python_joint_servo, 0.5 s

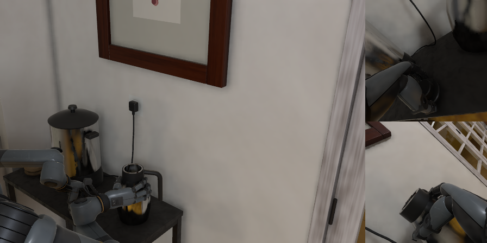R joints 43 27 -75 85 -43 -81 -164, 650 -9 158, 91 41 -1, 41 -91 1, 84, tips 17 -6 124, 28 91 126, 6 98 124, -18 108 120. L joints 34 57 -45 110 -152 77 -108, 539 181 23, 1 0 -100, -95 -31 -1, 60, tips 16 -7 124, 27 -83 125, 6 -83 124, -13 -41 57. Torso joints 656. Camera -220 -898 922, 73 56 -39, 62 -79 2
right.servo_j([0.748, 0.466, -1.314, 1.480, -0.745, -1.421, -2.866])
right.gripper.move(0.084)
right.move_thumb(0.017, -0.006, 0.124)
right.move_index(0.028, 0.091, 0.126)
right.move_middle(0.006, 0.098, 0.124)
right.move_ring(-0.018, 0.108, 0.120)
left.servo_j([0.587, 0.995, -0.785, 1.913, -2.652, 1.342, -1.888])
left.gripper.move(0.060)
left.move_thumb(0.016, -0.007, 0.124)
left.move_index(0.027, -0.083, 0.125)
left.move_middle(0.006, -0.083, 0.124)
left.move_ring(-0.013, -0.041, 0.057)
torso.move(0.656)

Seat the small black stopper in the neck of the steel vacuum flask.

right.servo_j([0.748, 0.467, -1.311, 1.482, -0.742, -1.419, -2.862])
right.gripper.move(0.069)
right.move_thumb(0.018, 0.035, 0.125)
right.move_index(0.027, 0.073, 0.126)
right.move_middle(0.006, 0.078, 0.123)
right.move_ring(-0.018, 0.099, 0.123)
left.servo_j([0.774, 0.999, -0.715, 1.983, -2.526, 1.717, -1.700])
left.gripper.move(0.045)
left.move_thumb(0.022, -0.050, 0.115)
left.move_index(0.025, -0.061, 0.121)
left.move_middle(0.006, -0.062, 0.119)
torso.move(0.654)
